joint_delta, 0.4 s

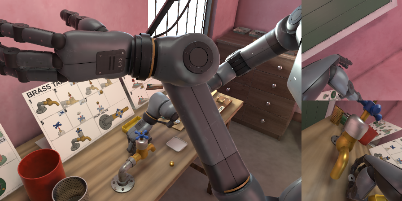R joints 26 40 -54 82 44 -33 6, 580 -155 0, 0 1 -100, 79 61 1, 10, tips 17 27 108, 25 62 110, 6 44 68, -13 41 60. L joints 26 13 -8 123 -33 -60 128, 621 245 625, 93 -33 17, -33 -94 -2, 96, tips 17 13 122, 29 -106 123, 6 -107 125, -18 -107 121. Torso joints 783. Base. Camera 408 544 721, 14 -82 -55, -98 -18 0

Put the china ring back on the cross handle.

R500505502510500493503490t501503499i500495498m500500497r500501498 L500500500499500500500500 B500500500
